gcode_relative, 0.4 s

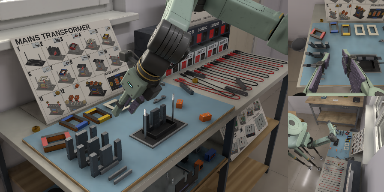R 593 369 150, 57 -9 -82, -14 -99 1, 36. Base. Camera 168 894 512, 51 -74 -44, -83 -56 0

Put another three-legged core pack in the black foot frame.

G91 G1 X-9.2 Y65.6 Z-22.0
